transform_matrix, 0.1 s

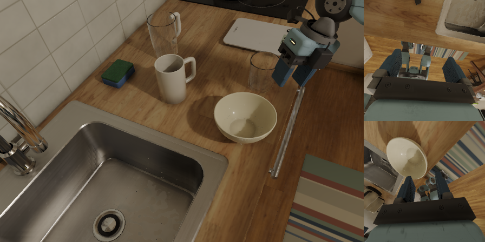R 452 -736 1067, 22 21 -95, -69 -65 -31, 47. L 557 -36 1231, 0 0 -100, 0 -100 0, 94. Camera 433 -235 1486, 33 -54 -77, -89 -45 -7
right matrix: 0.687 -0.691 0.222 0.452 -0.726 -0.655 0.209 -0.736 0.001 -0.305 -0.952 1.067; gripper: 0.047
left matrix: 1.000 0.001 -0.001 0.557 0.001 -1.000 0.000 -0.036 -0.001 0.000 -1.000 1.231; gripper: 0.094

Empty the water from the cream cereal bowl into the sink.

done
